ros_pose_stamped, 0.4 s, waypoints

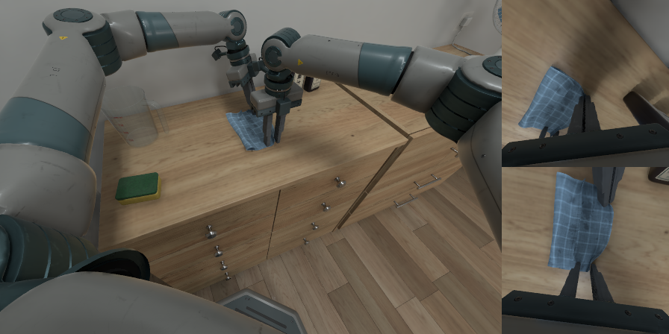R 588 152 14, 0 0 -100, 73 -68 0, 24. L 708 254 16, 1 -30 -95, 100 0 1, 2. Camera 126 31 456, 59 24 -77, 38 -92 0
right_pose: {position: {x: 0.5881, y: 0.1516, z: 0.0136}, orientation: {x: -0.918, y: -0.398, z: 0.000, w: 0.002}}
right_gripper: {position: 0.0244}
left_pose: {position: {x: 0.7078, y: 0.2538, z: 0.0165}, orientation: {x: 0.699, y: 0.699, z: -0.105, w: 0.109}}
left_gripper: {position: 0.0025}

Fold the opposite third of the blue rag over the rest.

right_pose: {position: {x: 0.5854, y: 0.1540, z: 0.0115}, orientation: {x: -0.917, y: -0.398, z: 0.001, w: 0.002}}
right_gripper: {position: 0.0198}
left_pose: {position: {x: 0.7073, y: 0.2539, z: 0.0142}, orientation: {x: 0.699, y: 0.699, z: -0.106, w: 0.107}}
left_gripper: {position: 0.0046}
